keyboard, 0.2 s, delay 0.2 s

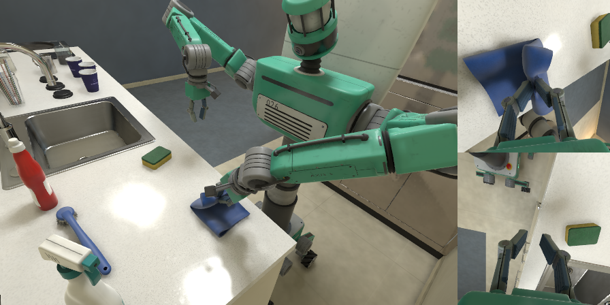R -88 427 794, -1 100 1, -76 0 -65, 24. L 11 505 476, -35 84 41, -55 -54 64, 6. Base. Camera 1485, 4 59 81, 100 -6 0

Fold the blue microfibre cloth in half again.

L> d5 f8 s5 i2 j1 x1
